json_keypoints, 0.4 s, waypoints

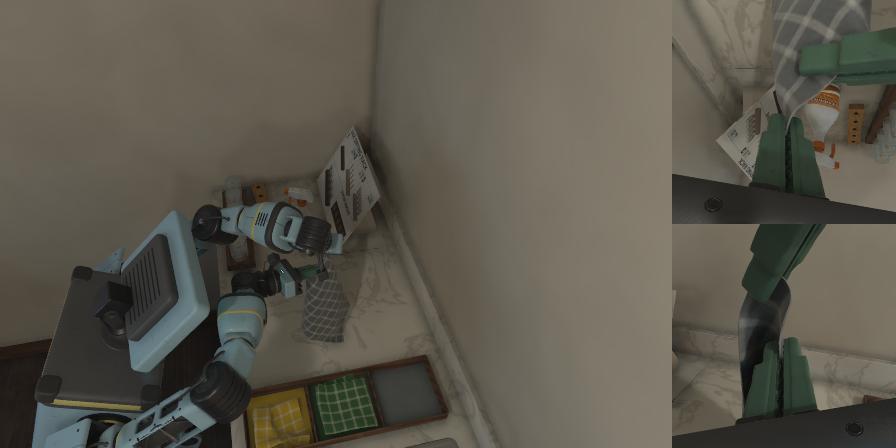R 581 165 339, 94 33 -11, 35 -90 26, 3. L 601 186 389, 18 51 -84, -97 25 -5, 2. Base. Camera 512 -706 1396, 9 70 -71, 99 -12 1
{"right": {"points": [468.3, 125.2, 352.6, 576.9, 174.7, 336.0, 584.7, 154.5, 341.9]}, "left": {"points": [579.0, 124.9, 489.4, 590.0, 189.1, 388.0, 611.2, 183.5, 389.2]}, "base": [0.0, 0.0, 0.000]}

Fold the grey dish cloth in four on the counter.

{"right": {"points": [461.0, 120.3, 349.5, 561.3, 178.5, 316.1, 573.1, 158.1, 325.8]}, "left": {"points": [568.9, 157.7, 499.5, 584.5, 203.1, 389.1, 604.2, 199.2, 392.1]}, "base": [-0.2, 0.3, 0.000]}
